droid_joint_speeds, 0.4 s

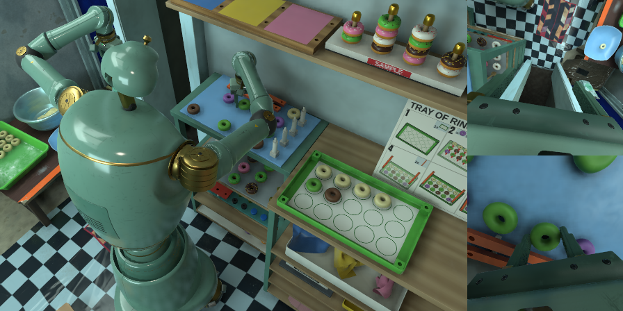R joints 88 9 -68 65 111 -125 58, 610 -62 32, 0 0 -100, -59 81 0, 53. L joints 140 84 -110 117 148 -130 80, 407 421 168, 0 0 -100, 1 100 0, 110. Torso joints 219. Base. Camera -355 -700 1105, 51 38 -77, 56 -83 -3

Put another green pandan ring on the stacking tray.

[0.22, 0.15, -0.04, 0.18, 0.39, -0.22, 0.22, 0.57, 0.00, 0.00, 0.00, 0.00, 0.00, 0.00, 0.00, 0.00, 0.000, 0.000, 0.000, 0.000]
